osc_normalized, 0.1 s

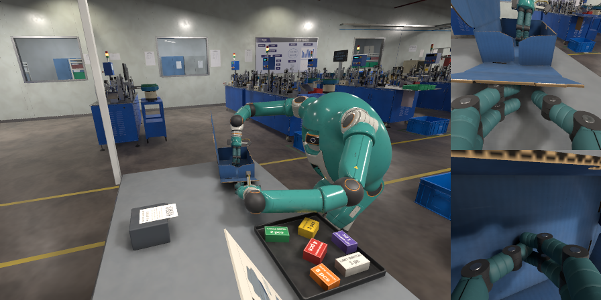R 520 -79 817, 13 39 -91, 7 92 40, 0, tips 0 -1 142, 12 1 143, -12 2 145. L 535 203 833, -11 -96 -27, -99 12 0, 12, tips 0 15 145, 12 -14 147, -12 -14 147. Base. Camera 752 1057 1304, -15 -93 -33, -99 17 -3

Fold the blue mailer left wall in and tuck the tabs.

[0.000, 0.000, 0.000, 0.000, 0.000, 0.000, 1.00, 0.000, 0.000, 0.000, 0.000, 0.000, 0.000, 0.000, 0.000, 0.000, 0.001, -0.004, 0.005, -0.005, -0.014, -0.007, 0.80, 0.000, 0.000, 0.000, 0.000, 0.000, 0.000, 0.000, 0.000, 0.000, 0.000, 0.000, 0.000]
